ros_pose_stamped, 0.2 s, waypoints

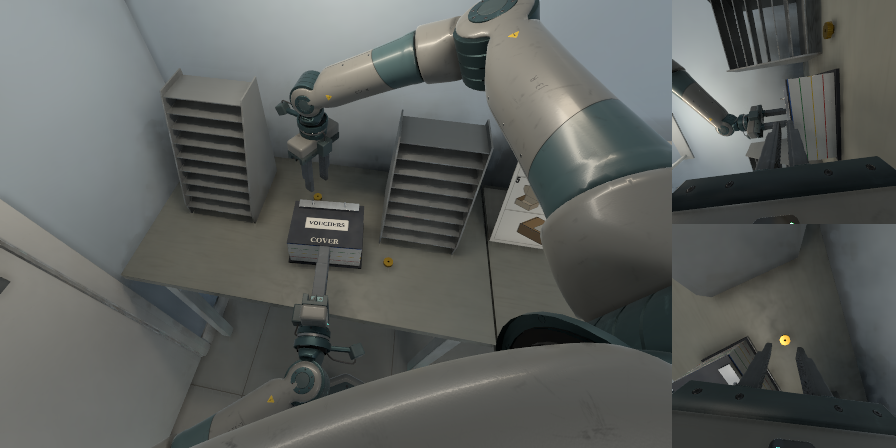R 677 -152 85, -1 0 -100, 51 -86 -1, 45. L 440 -101 111, 92 -40 0, 0 0 -100, 11. Base. Camera 123 -23 715, 53 -18 -83, -31 -95 0
right_pose: {position: {x: 0.6771, y: -0.1523, z: 0.0852}, orientation: {x: -0.965, y: -0.263, z: 0.002, w: 0.002}}
right_gripper: {position: 0.0451}
left_pose: {position: {x: 0.4401, y: -0.1012, z: 0.1106}, orientation: {x: -0.388, y: 0.592, z: -0.592, w: 0.386}}
left_gripper: {position: 0.0110}
base: {forward: 0.0000, left: 0.0000, turn_left: 0.000}

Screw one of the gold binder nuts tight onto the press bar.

right_pose: {position: {x: 0.6793, y: -0.1520, z: 0.0641}, orientation: {x: -0.937, y: -0.350, z: -0.001, w: 0.000}}
left_pose: {position: {x: 0.4400, y: -0.1014, z: 0.1107}, orientation: {x: -0.388, y: 0.592, z: -0.592, w: 0.386}}
